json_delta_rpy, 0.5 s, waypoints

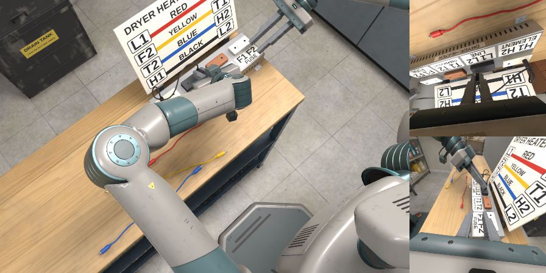R 596 -314 113, 15 83 -53, 98 -18 0, 28. L 649 -121 101, 69 -16 -71, 22 97 0, 11. Base. Camera 248 229 1008, 25 -23 -94, -68 -73 0

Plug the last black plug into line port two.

{"right": {"position": {"x": 0.0, "y": 0.1, "z": 0.0}}, "left": {"position": {"x": 0.9, "y": -0.7, "z": -4.1}, "grip": 0.00}, "base": {"forward": 0.0, "left": -0.3, "turn_left": 0.0}}
